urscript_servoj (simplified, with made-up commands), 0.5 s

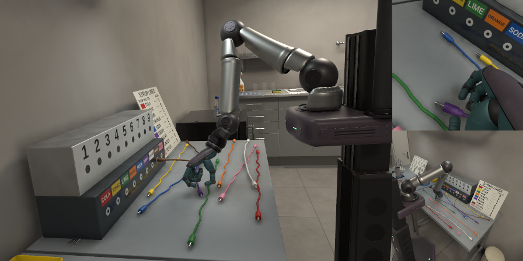R joints 36 61 32 124 -8 -28 -20, 459 62 22, -4 27 -96, 99 14 0, 15, tips 17 26 106, 17 68 107, 6 43 74, -10 40 66, -21 39 60. Torso joints 805. Base. Camera 397 965 416, 7 -97 -21, -100 -5 -7
servoj([0.6208, 1.0699, 0.5511, 2.1656, -0.1390, -0.4810, -0.3520])
rq_move(215)
set_thumb([0.017, 0.026, 0.106])
set_index([0.017, 0.068, 0.107])
set_middle([0.006, 0.043, 0.074])
set_ring([-0.010, 0.040, 0.066])
set_little([-0.021, 0.039, 0.060])
set_torso([0.805])
set_base([0.000, 0.000, 0.0000])

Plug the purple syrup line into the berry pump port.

servoj([0.6295, 1.1136, 0.5501, 2.1305, -0.1808, -0.4610, -0.3622])
rq_move(214)
set_middle([0.006, 0.044, 0.074])
set_base([0.000, 0.000, 0.0001])
